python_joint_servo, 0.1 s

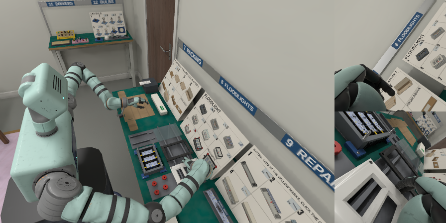R joints 64 38 -48 59 121 -81 -48, 598 -148 23, 7 1 -100, 1 100 1, 81, tips 13 -21 97, 17 100 98, 3 99 99. L joints 53 93 -76 136 -17 -68 132, 499 292 167, 76 0 -65, -63 18 -75, 17, tips 13 -19 104, 13 -60 106, 5 -36 62. Torso joints 224. Base. Camera 268 -573 920, 30 68 -67, 93 -38 4
right.servo_j([1.126, 0.670, -0.833, 1.034, 2.109, -1.413, -0.838])
right.gripper.move(0.081)
right.move_thumb(0.013, -0.021, 0.097)
right.move_index(0.017, 0.100, 0.098)
right.move_middle(0.003, 0.099, 0.099)
left.servo_j([0.921, 1.621, -1.326, 2.366, -0.302, -1.184, 2.304])
left.gripper.move(0.017)
left.move_thumb(0.013, -0.019, 0.104)
left.move_index(0.013, -0.060, 0.106)
left.move_middle(0.005, -0.036, 0.062)
torso.move(0.224)
base.move(0.000, 0.000, 0.000)

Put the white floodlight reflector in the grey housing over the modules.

right.servo_j([1.128, 0.676, -0.832, 1.043, 2.112, -1.417, -0.829])
right.move_thumb(0.013, -0.017, 0.099)
right.move_index(0.017, 0.097, 0.098)
right.move_middle(0.003, 0.097, 0.100)
left.move_index(0.013, -0.059, 0.105)
